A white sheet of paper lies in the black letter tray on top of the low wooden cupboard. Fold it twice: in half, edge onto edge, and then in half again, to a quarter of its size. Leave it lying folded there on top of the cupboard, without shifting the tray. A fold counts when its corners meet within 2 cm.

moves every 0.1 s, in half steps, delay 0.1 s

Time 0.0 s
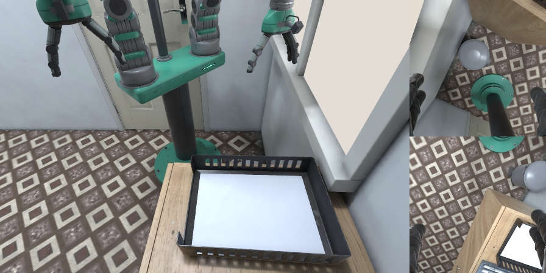C542 R431546374500600500594500533126t500425646i512574647m488574647e413463433 L550570408500600500406500466126t500575645i512426647m488426647e529484466

hold
Rt500508503i500496502m500496502
Rt500532510i500481507m500481507
Rt500565508i500458510m500458510
Rt500589493i500446508m500446508
Rt500588476i500450502m500450502
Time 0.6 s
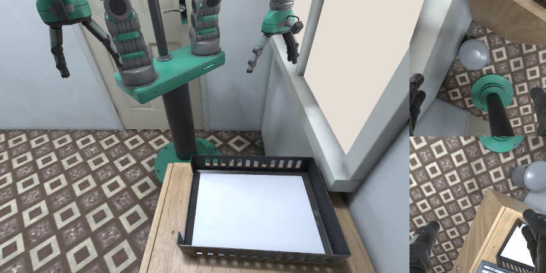C542 R431546374500600500594500534089t500452655i512558653m488558653e413463433 L550570408500600500406500466126t500575645i512426647m488426647e529484466

Ri500468499m500468499
hold
Rt500519487
Rt500516489
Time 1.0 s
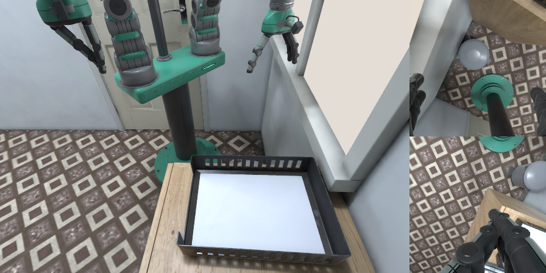C542 R431546374500600500594500534000t500521643i512523657m488523657e413463433 L550570408500600500406500466126t500575645i512426647m488426647e529484466

R506506491499512498500t500515489i500487499m500487499 L495502489498502501500
R517514475498532494500t500516487 L489506471496504500500
R526520462499548491500t500515488i500488499m500488499 L485512457494506499500
R530524457500556488500t500517486i500490499m500490499 L483512451493506500500
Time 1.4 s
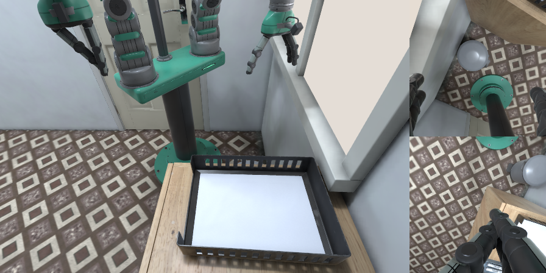C542 R432547371502600499597498524000t500520644i512523658m488523658e414463431 L548571406500600499405499468126t500575645i512426647m488426647e529485465

R532528454501562487500t500519485i500488498m500488498 L483512447490508499500
R533528451501566487500t500520484 L481514444488508500500
R533528448502570485500t500519484 L478516443490508499500
R536530449504574483500t500518484i500493499m500493499 L480516442490508499500
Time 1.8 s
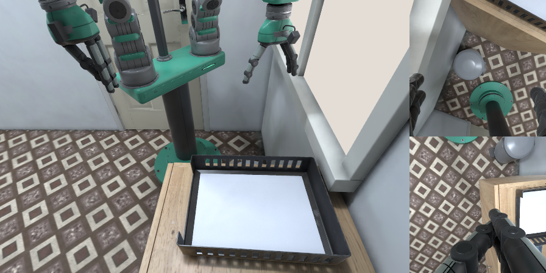C542 R439553362509600499598491480000t500520644i512522658m488522658e418467422 L545573395500600493404498473126t500575645i512426647m488426647e527490459

R537532446505578482500t500518484i500494500m500494500 L480516442487510499500
R537532446508580483500t500518484 L479518440487510499500
R537534446512582481500t500518483i500493500m500493500 L476518440487510499500
R537534446513582480500 L478520438487510499500
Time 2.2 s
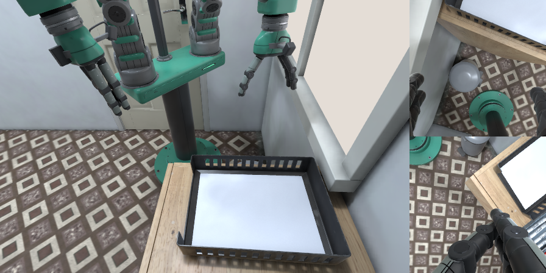C542 R447560351519598496571483431000t500522642i512525658m488525658e420472412 L540577382500599486402497480126t500575645i512426647m488426647e525495452

R536534449515584479500t500514486i500491499m500491499 L480520442487510499500
R536536449518584477500i500490499m500490499 L478520443487510499500
R534538450521584477500t500516485i500490499m500490499 L479518445486510497500
R533538451523582476500t500518484i500491499m500491499 L479520445486510497500
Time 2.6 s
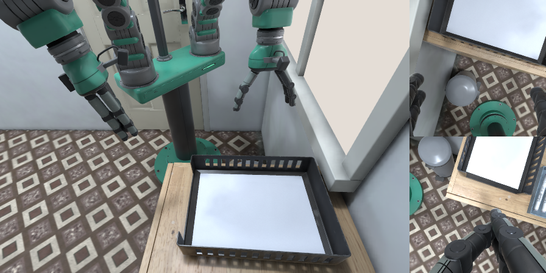C542 R455567340530595493517488402000t500519642i512523658m488523658e422479403 L536581369500598479401497487126t500575645i512426647m488426647e523502445

R530536455525580477500t500518483 L481520448486510497500
R529536456529580475500t500517484 L482520450486510497500
R530536457529578475500t500517483i500492499m500492499 L483518454486510497500
R526534460532576475500t500518482 L484520456487510499500
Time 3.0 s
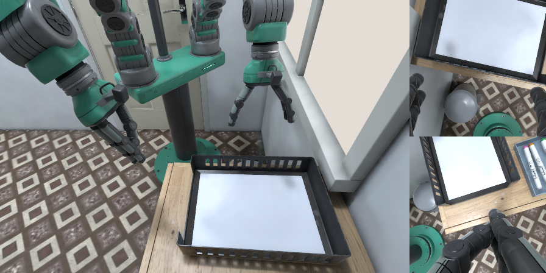C542 R462575330541591491460509409000t500519642i512522658m488522658e422487393 L532585358500595470400498494126t500575645i512426647m488426647e521508440

R526532462533572477500t500517483i500493499m500493499 L486520459489510498500
R524532463534570476500 L487520461488510496500
R522530467533566477500t500518482 L486516464488508496500
R518528469533562477500t500518483 L487514468489508498500
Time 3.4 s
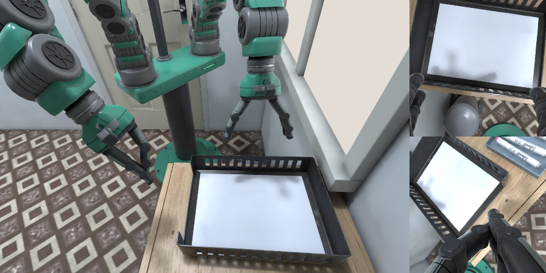C542 R468582322550586489424538446000t500517642i512521658m488521658e422495385 L529589349499593463400500502126t500575645i512426647m488426647e520514437

R516528473531556478500t500518482 L489514471489508498500
R516528476532552480500 L490514473489506498500
R515524479530548481500t500516484 L491514475491506496500
R513522480529542482500 L492514479493506497500
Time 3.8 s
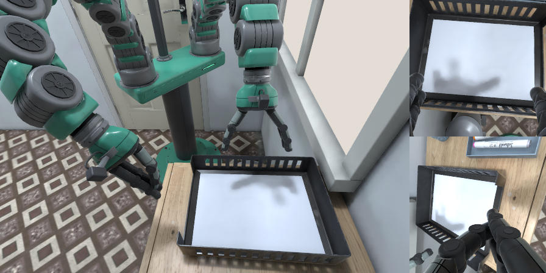C542 R472588316558580487419558492000t500516641i512520657m488520657e420502380 L526592342499590456400502507126t500575645i512426647m488426647e519518435

R509514487520530487500 L496510486494504499500
R503506493t500517484
L499500498
hold
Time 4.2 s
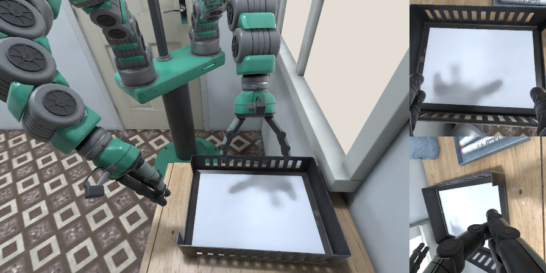C542 R474591313562577485425564518000t500515641i512519657m488519657e419506377 L525594339499588453401504510126t500575645i512426647m488426647e518520434

hold
R502510499500502500500t500521481 L499522498
R508526497500506500500t500518484 L497554495
R511536498500506500500t500518484 L496578493
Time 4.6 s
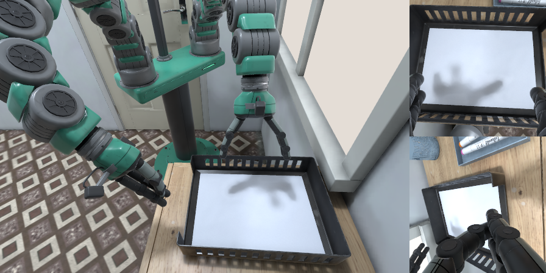C542 R474592313562577485426564518000t500515641i512519657m488519657e419506377 L525595339499588453401504510126t500575645i512426647m488426647e518521433

R511540498500506500500 L496582493499502498500
R511540498500508500500t500517484 L495580492499502498500
R511540498498508501500 L495578492
R511540498498506501500 L496566493
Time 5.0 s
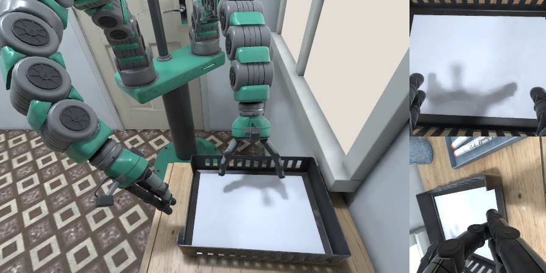C542 R476600312562576482427564522000t500515641i512519657m488519657e421510376 L524612337499588453401504511126t500575645i512426647m488426647e518531430

R512540497500506500500 L498548497
R511538495500508500500 L499530498
R510538496500508500500t500520483 L500522500
R508528497498506501500 L500514500
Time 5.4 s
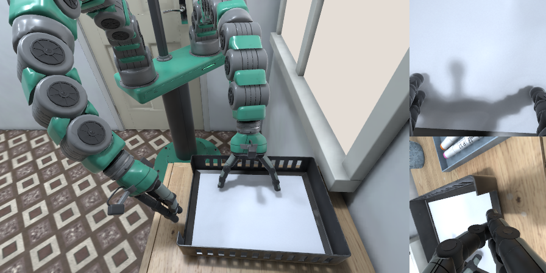C542 R478608312561577479428564526000t500515641i512519657m488519657e423515374 L523623336499588453401504511126t500575645i512426647m488426647e518538428

Rt500519484 L501506502
Rt500521481
hold
Rt500519483
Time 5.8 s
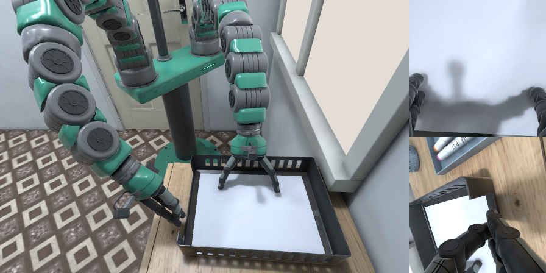C542 R479612311560577477428564527000t500516642i512519657m488519657e424517374 L523624336498588453401504511126t500576645i512426647m488426647e518538428

L497504492
L497504481t500499501
Rt500520482 L496504472
Rt500517484 L497506469t500498501
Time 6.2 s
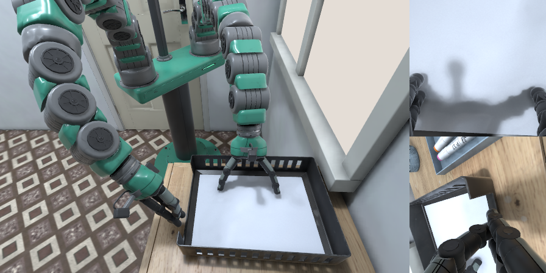C542 R479612311560577476428564527000t500516641i512519657m488519657e424517374 L523624335498588453401504511126t500576645i512426647m488426647e518540426

Rt500518484 L497506466
Rt500518483 L497506469
L496504464t500497501
L495506465
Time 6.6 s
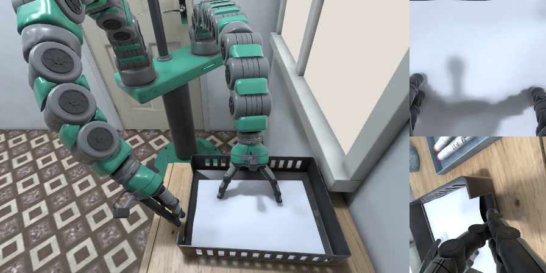C542 R479612311560577476428564527000t500516641i512520657m488520657e424517374 L522624328498589454401504511126t500576645i512426647m488426646e518549422

Rt500518484 L496504474t500497501e485552484
hold
Rt500519483
R500500500t500520482
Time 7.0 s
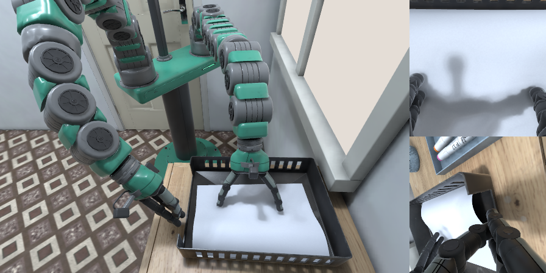C542 R479612311560577476428564527000t500516641i512520657m488520657e424517374 L522624323498588453401504511126t500575645i512426647m488426646e517559419

Rt500519483
L498506501
R507508496502500499500
R519518488t500517485
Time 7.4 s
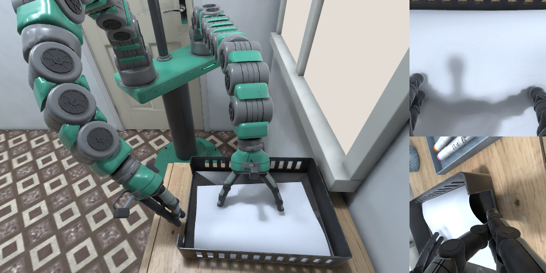C542 R479612311560577476428564527000t500517641i512520657m488520657e424517374 L522624323498588453401504511126t500575645i512426647m488426646e517558419

R529524482t500517484
R532522480t500516485
R533520484498502497500
R533516489498502494500t500520481
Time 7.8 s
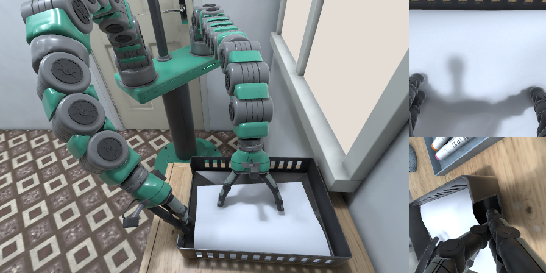C542 R484616308560577477428564527000t500517641i512520657m488520657e428522370 L522624323498588453401504511126t500575645i512426647m488426646e517558419

R529504498497496492500t500520485i500495499m500495499 L498506508
R525490510496488490500t500521485i500494499m500494499 L500506519e504458514
R519480514495484489500t500521486i500493499m500493499 L502504529e506446520
R518480517495480489500t500520486 L504506536t500499500
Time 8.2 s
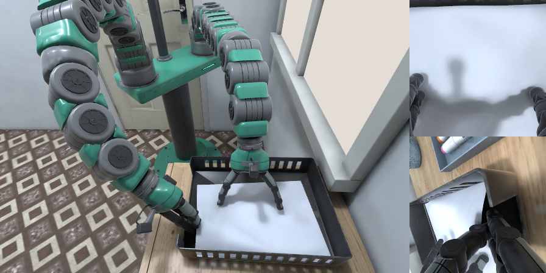C542 R490617307565573478431568524000t500517642i512520657m488520657e430526369 L522624324498588453401504510126t500575646i512426647m488426646e517554420

R519482519498480489500t500520486i500492499m500492499 L503504534
R516482518499480491500t500522484i500491499m500491499 L503504534
R513484513497484492500t500518488 L503488531
R509488511498490494500 L504464528t500499501
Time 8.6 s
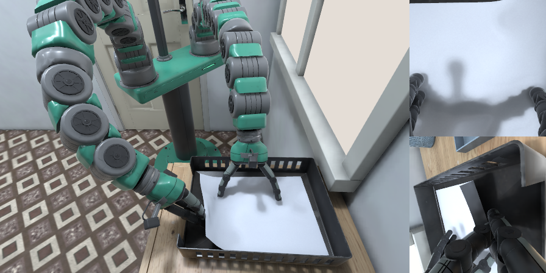C542 R494613311572568486433573513000t500520643i512521658m488521658e428526368 L523624331499588452401504510126t500575645i512426647m488426646e518543425

R506492506498494494500t500518487 L509438530
R507492503501494494500i500489499m500489499 L516428544499500498500t500501500
R507492503501494494500t500519487i500488498m500488498 L523424554498500497500
R506492506500496496500 L525422562499500498500
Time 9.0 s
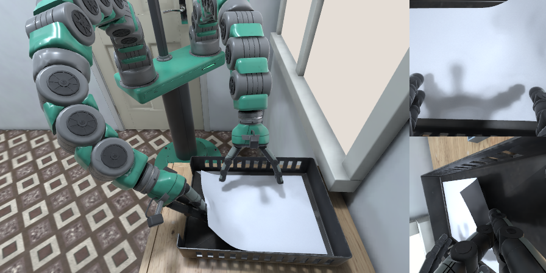C542 R496610313576565490436576509000t500521643i512523658m488523658e428527368 L525614338499587452401505510126t500574646i512426647m488426646e518530431

R512490504498498494500t500517488i500489498m500489498 L532428562499500498500
R526482500499498491500t500515489i500487498m500487498 L542436566
R536480496500500488500t500513490 L551450569
R540480496499500491500 L562460567
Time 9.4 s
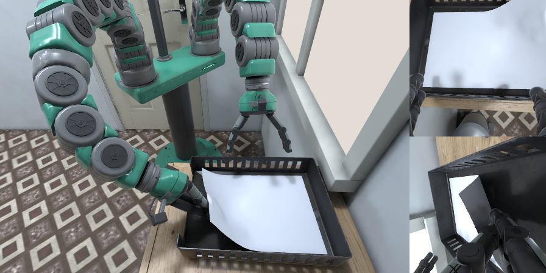C542 R499608314579561492439579507000t500524642i512523657m488523657e428528368 L532599352501586449401507510126t500575646i512426647m488426646e520512444

R542482495498500494500t500514490 L549474552
R546486494t500515489 L524488523
R551490494i500488498m500488498
R551490494t500514490
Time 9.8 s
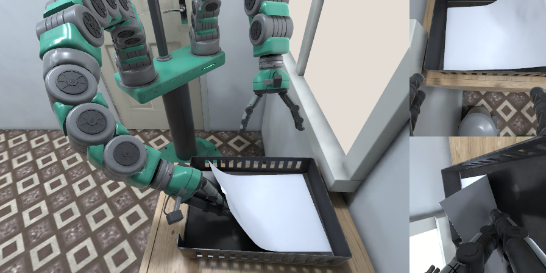C542 R508604313581558492443582506000t500523642i512523657m488523658e433528367 L541593362500586450401506510126t500575646i512426647m488426646e526504452

R537492495
R518496498i500487498m500487498
hold
hold
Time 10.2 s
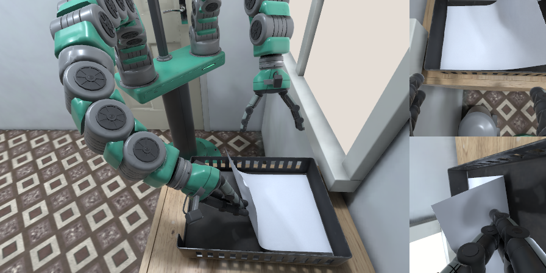C542 R516602312581558492443582506000t500524642i512523657m488523657e439528367 L541593362501587450401507510126t500575646i512426647m488426646e526504452

hold
hold
hold
R527498495499500503500 Lt500497500i500503500m500503500
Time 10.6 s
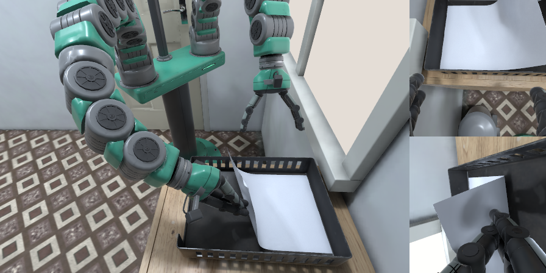C542 R516602312581557492443582506000t500524642i512523657m488523657e439528367 L541593362501587450401506510126t500575646i512426647m488426646e526504452

R556496491500500504500 Lt500492500i500509500m500509500
R570498491500500507500 Lt500488500i500512500m500512500
R568498488501502509500 Lt500489500i500511500m500511500
R567502490499502510500 Lt500492500i500511500m500511500
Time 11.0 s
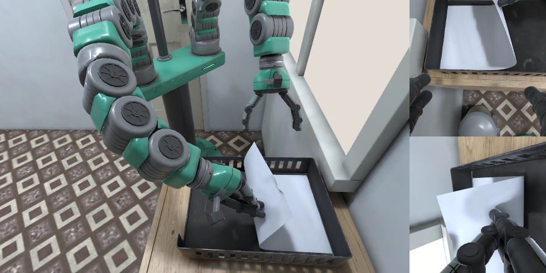C542 R527602310579561492440579506000t500524642i512523657m488523657e448529367 L541593362501587450401507510112t500565646i512436647m488436647e526504452

R567508493500500512500 Lt500494500i500504500m500504500
R565512494501500513500 Lt500495500i500504500m500504500
R560516493501502513500 Lt500499500
R546524494500502512500 Lt500494502i500510501m500510501
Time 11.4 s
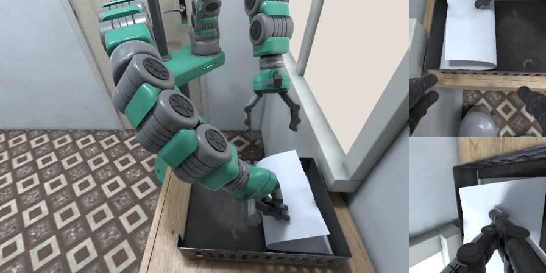C542 R540604308573568494432573507000t500524642i512523657m488523657e461532366 L541593362501587450401507510098t500558646i512443647m488443647e526504452

R531534497499502510500 Lt500501500i500503500m500503500
R515542498498502508500 Lt500499500i500501500m500501500
R507536500499500506500 Lt500489499i500507500m500507500
R502522499499500503500 Lt500500499i500498500m500498500
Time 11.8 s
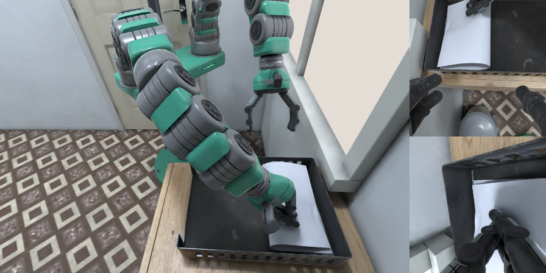C542 R546611308568573493427568508000t500524642i512523657m488523657e470538365 L541593362501587450401507510092t500557647i512447647m488447647e526504452

Lt500497500i500502500m500502500
Lt500505499i500495499m500496499
Li500497499
hold
hold
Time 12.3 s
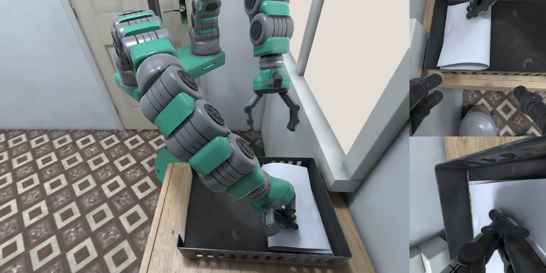C542 R546613308567574493427568508000t500524642i512523657m488523657e470540365 L541593362501587450401506510090t500554646i512447647m488448647e526504452

R500502500 L504504495m500499500
R501508497501500502500 L515520464502500499500
R502512496 L525538432504500500500
R501516494 L526546422506500501500
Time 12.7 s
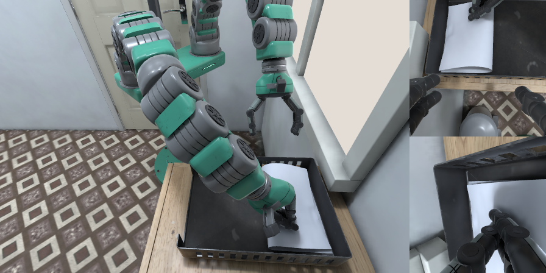C542 R546614307567574493426567508000t500524642i512523657m488523657e471540364 L543596357501588452401507510092t500555645i512446646m488446646e527507449

R500516496498500501500m500486498 L526542425503500501500
R499514498 L524540433502500499500
R500508500m500487498 L519546440502500499500
L512552448502500499500
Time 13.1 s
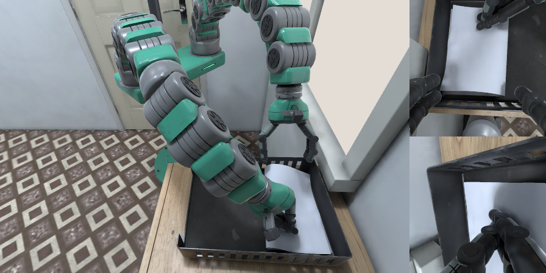C542 R546617306566574492426567507000t500523642i512523657m488523657e471542364 L548605343501590456401506511092t500555645i512446646m488446646e532525435

L504554465
Rm500486498 L494552483
Rm500487498 L490546495
L490536499
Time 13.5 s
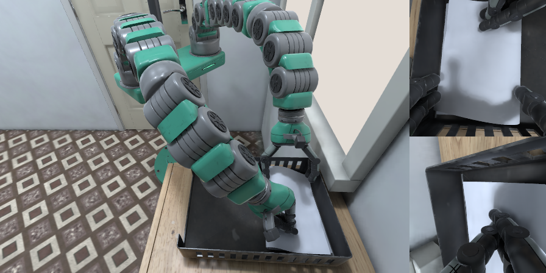C542 R546617306566574492426567507000t500523642i512523657m488523657e471543364 L549616336501590457401506511092t500555645i512446646m488446646e534541427

Rm500487498 L491530501
L494526499
L496522500
L498518501
